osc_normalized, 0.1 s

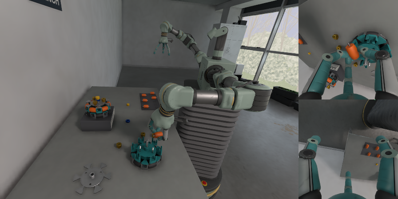R 450 -370 365, 0 0 -100, 0 100 0, 142, tips 0 -82 147, 71 41 147, -71 41 147. L 336 571 115, 21 -33 -92, -56 73 -39, 16, tips 0 33 146, 6 -4 144, -7 -3 146. Base. Camera 286 1110 513, 16 -90 -41, -98 -20 7

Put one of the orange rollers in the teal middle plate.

[0.000, 0.000, 0.000, 0.000, 0.000, 0.000, -1.00, 0.000, 0.000, 0.000, 0.000, 0.000, 0.000, 0.000, 0.000, 0.000, -0.015, 0.104, -0.008, -0.065, 0.060, 0.176, 0.99, 0.000, 0.000, 0.000, 0.000, 0.000, 0.000, 0.000, 0.000, 0.000, 0.000, 0.000, 0.000]
